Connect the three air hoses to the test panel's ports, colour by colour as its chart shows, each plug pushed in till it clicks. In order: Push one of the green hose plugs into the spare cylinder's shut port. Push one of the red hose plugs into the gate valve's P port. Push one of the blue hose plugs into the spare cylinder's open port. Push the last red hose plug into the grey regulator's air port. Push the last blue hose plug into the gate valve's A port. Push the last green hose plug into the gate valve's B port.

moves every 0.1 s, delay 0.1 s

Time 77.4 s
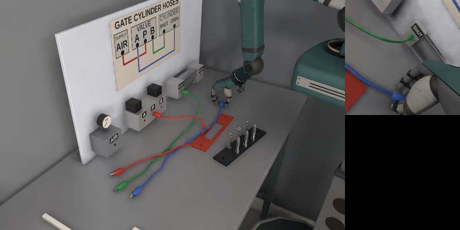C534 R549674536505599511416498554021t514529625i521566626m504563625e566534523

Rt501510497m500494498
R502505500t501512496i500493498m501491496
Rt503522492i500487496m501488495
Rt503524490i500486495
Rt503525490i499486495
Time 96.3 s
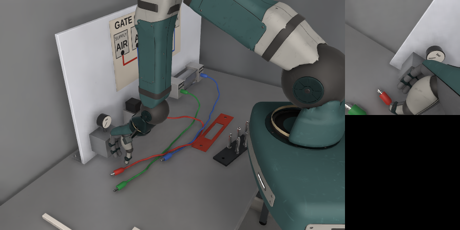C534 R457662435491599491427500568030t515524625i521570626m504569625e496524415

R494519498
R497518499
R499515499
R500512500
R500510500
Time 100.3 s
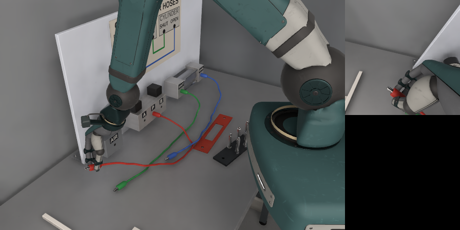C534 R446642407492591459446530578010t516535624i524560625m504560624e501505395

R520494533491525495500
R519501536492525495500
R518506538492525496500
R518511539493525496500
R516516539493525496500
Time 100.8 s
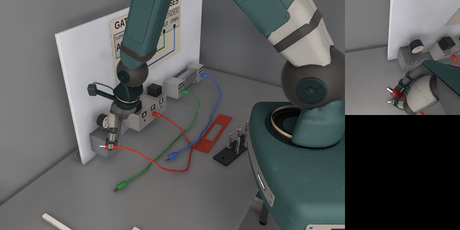C534 R456638422478585452487547588010t516535624i522560625m505560624e508502403

R514521539493525496500
R509529538493524496500
R505535535494521497500
R502536528496516497500
R499530520497512498500
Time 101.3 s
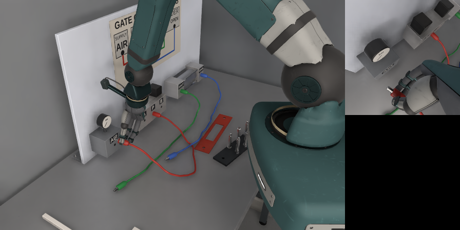C534 R461651440463581454528557578010t516535624i522560625m505560624e505514416

R497523511498508499500
R496516506499504499500
R498509503
R499503501500501500500t507528488m500495498
hold
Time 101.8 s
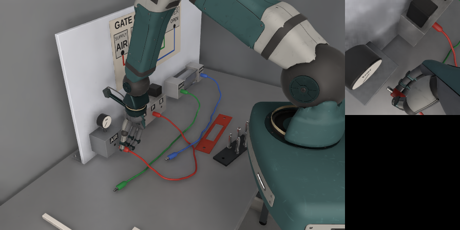C534 R459662446460580456539559571010t516535624i522560625m505560624e501524422

hold
hold
R499499501499501499500
R498499501498502497500
R498499501497503496500
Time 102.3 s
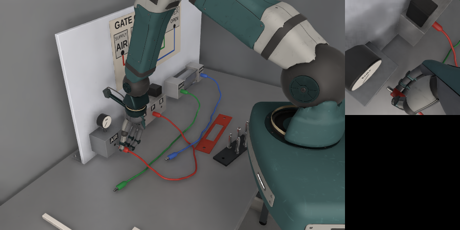C534 R459662447459580456540559570010t516535624i522560625m505560624e501524422

R497500501497503496500
R497500502498502498500
R497499502
R497499502
R497500502
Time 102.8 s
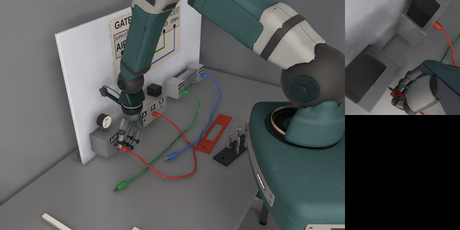C534 R457662447461580454545560566010t516535624i522560625m505560624e501526422

R496500503
R496500503
hold
hold
hold
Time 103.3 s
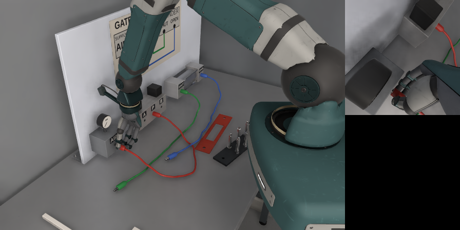C534 R456662448461580454545560566010t516535624i522560625m505560624e500527423

R498500501
R497500502500499499500
R497500502
R496500502
R495499503
R495499503500500500500
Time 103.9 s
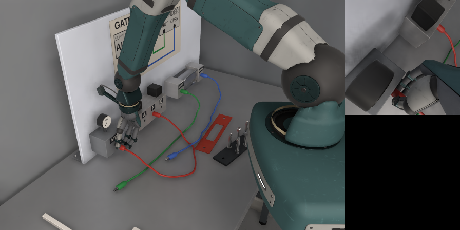C534 R455662449462580453545560566010t516535624i522560625m505560624e500527423

R494500504500501500500
R492500505
R490500506501501501500
R489500507501501501500t510527488i498477489m500495498
R490500506
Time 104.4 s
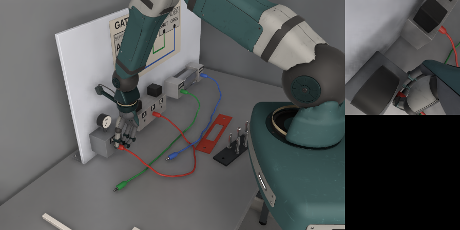C534 R454662450462580454546560565010t514535624i522560625m505560624e499529423

R492499505t505527488i498481492m500494497
R495499503
R498499502501499501500
R499499501
R499499501
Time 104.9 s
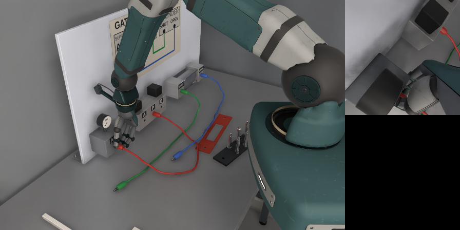C534 R453662450462580454546560565010t512536623i519560625m504560624e499529423

R499499501
hold
Rt505520492i501484494m500495498
Rt502507498i501495498m500498499
R499500500t500499500i500501500m500501500
R500500500t500497500i499503500m500503500
R501499500t500495500i499505500m500505500
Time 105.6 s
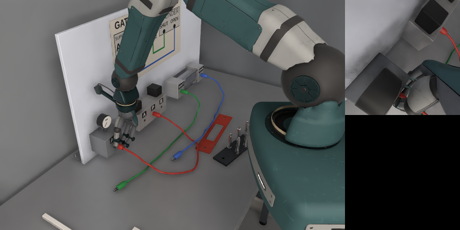C534 R453662450462580454546560566013t512534624i520562625m504562624e499529423

R506493503500502500500t502488500i500510499m500511500
R511486505500501500500i501508500m500508501
R516485502499492498500t502493501
R518489498498480497500t502498501
R519491496497471496500i501500500
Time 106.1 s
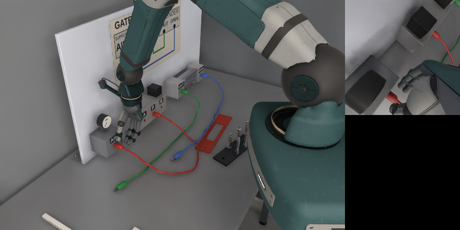C534 R458657451466580451542560568034t514522624i520572625m504572625e502524423

R519491494496467496500t501500500
R518492494495465496500
R516493494494464497500
R514495495494464497500
R513496496493464498500
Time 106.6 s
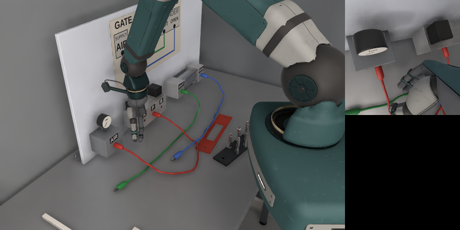C534 R469653448507576436500564577034t515522624i521572625m504572625e505521424

R512497496493464499500
R512497496493464499500
R512496495492465499500
R512496495491465500500
R512496495491464501500
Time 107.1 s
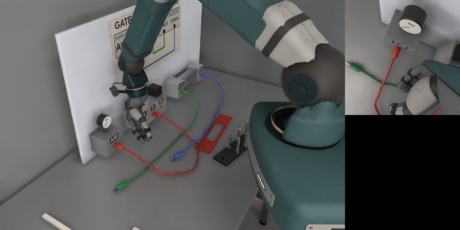C534 R477650446548568444458574553034t515522624i521572625m504572625e505523425

R512497495491464501500
R513497494490465501500
R514497494490465501500
R514497494489465502500
R514497494489466503500
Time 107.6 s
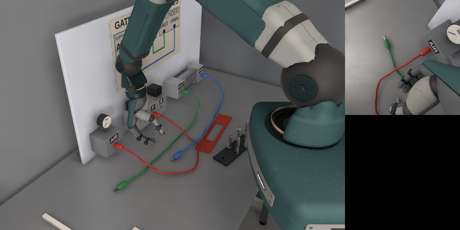C534 R485649444574562474436577504034t515522624i521572625m504572625e504523424

R515497494488466503500
R515498495487466503500
R516499495487466504500
R516499495486466504500
R517499496486467505500
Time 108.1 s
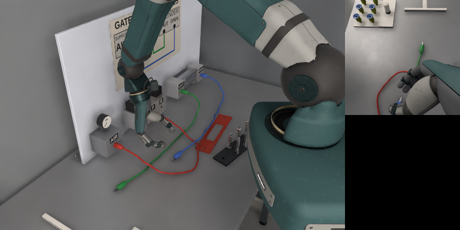C534 R492648442575566507446567449034t515522624i521572625m504572625e504522423

R517499497485468505500
R518499497484468506500
R518500498483468507500
R519503500483469508500
R518506503482470508500
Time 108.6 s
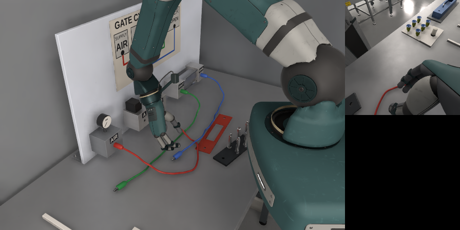C534 R501648442556579526482542411034t515522624i521572625m504572625e506520424

R512510507481471509500
R506513511481471510500
R499514512481471511500
R493514513482472511500
R489513512484475510500
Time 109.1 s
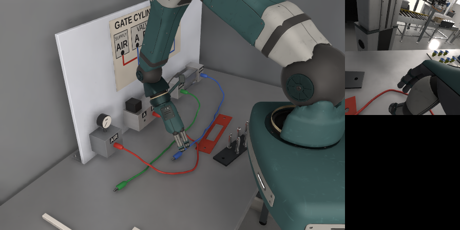C534 R504655446527594519528511405034t515522624i521572625m504572625e508525430

R488512510487479509500
R490510508490484507500
R492508507493489505500
R496504504496494503500
hold
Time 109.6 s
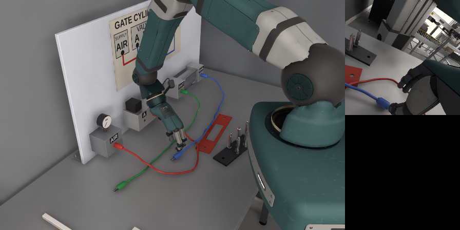C534 R499660451510599504554498416034t515522624i521572625m504572625e507534434

hold
hold
R499500500
R501503501500501500500t500502500i500499500
R505507503500502500500t501508498i500495499m500498499
R507512505500502500500t500503500i500498500m500499500
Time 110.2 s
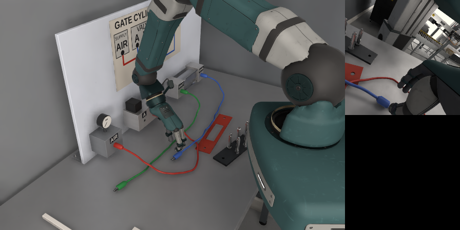C534 R499661451510599504555498416034t515522624i521571625m504572625e507535434

R506516505500502500500t501508498i500495499m500497499
R504519504500502500500t500499500i500501500m500500501
R502518503t500505500i500497500m500498500
R501516501t499495502i500502501m500500501
R500513500t499496501
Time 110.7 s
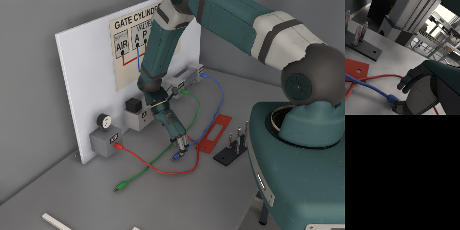C534 R502669453510599503552498415025t516529623i521568625m504570625e508542438

R500510499
R500507500t500498500
R500504500
R500502500
hold
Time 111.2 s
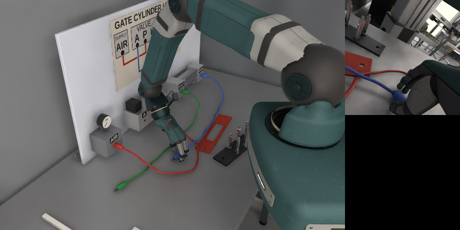C534 R502674453510599503552498415029t515525624i521569625m504570626e507546439

hold
R499501499t500505500i500495500m500494500
hold
R499501499t500505500i500495500m500494500
Rt500503499i500498499m500499499
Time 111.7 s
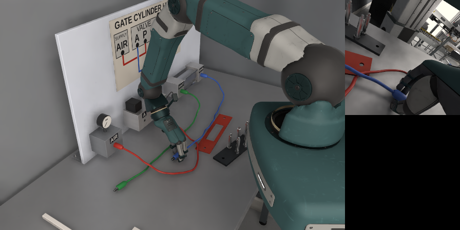C534 R501674453510599504552498415021t515529624i521565626m504565626e507547438

Rt501507499i500495499m500498499
Rt500501500i500498500
Rt500504499i500497499m500497499
Rt500506498i500496499m500496499
Rt501508497i500495498
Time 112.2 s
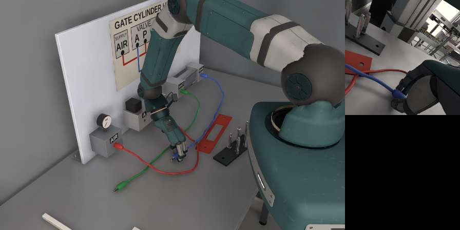C534 R501674453510599504552498415015t515532624i521561625m504563625e507547438

Rt501516495i500490497m500494498
Rt502525489i499484493m500490496
Rt503526489i499483493
Rt503526489i499483493m501490496
hold
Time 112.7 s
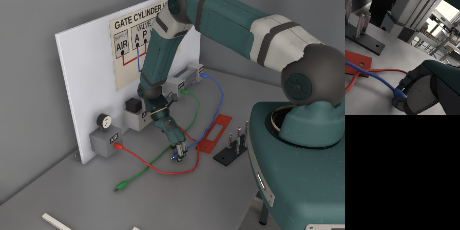C534 R501674453510599504552498415011t516535623i521560624m504561625e507547438

R500499500
R500496500t502525489m500490496
R500491500501500500500
R499485501504503500500
R497480503508506500500
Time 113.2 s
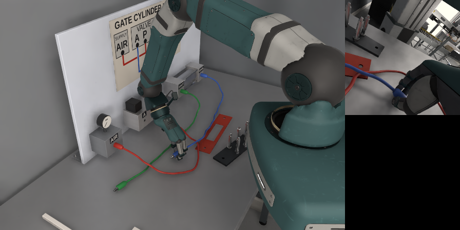C534 R501672453510599505552499414011t516535623i521560624m504561625e507545438

R495479506511509500500
R494480509513512500500
R491483512516515501500
R489486514517517502500
R488489516517519502500
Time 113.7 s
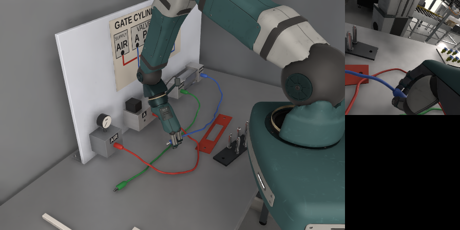C534 R498662458512596526533520408011t516535623i521560624m504561625e509533435

R488492517516520503500
R487495518516519504500
R487497517515519505500
R487499517514520506500
R486502517514520507500
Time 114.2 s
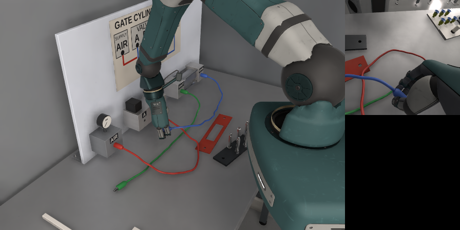C534 R491659468519587546498547412011t516535623i521560624m504561625e510527432

R485503517513519508500
R485504516511518508500
R485505515509515507500
R485506513507512506500
R487507511505509505500
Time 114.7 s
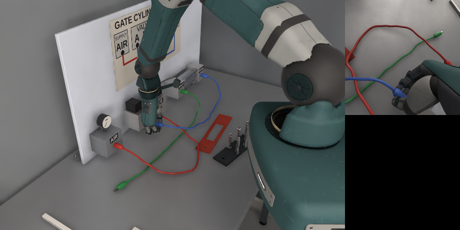C534 R484660477525579555465561429011t516535623i521560624m504561625e510527432

R490506508504507504500
R495504504
R498501501501501501500
hold
R500499500
hold
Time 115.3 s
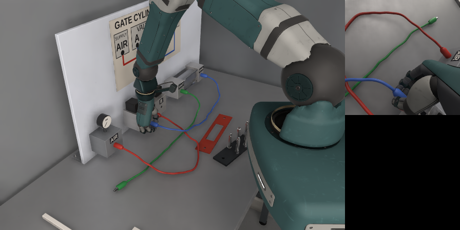C534 R480662480526578557456562435011t516535623i521560624m504561625e508530433

hold
R498501502502500501500
R496501503503500502500
R495501503502500502500
R495501503t502524490m501489495
R495500502
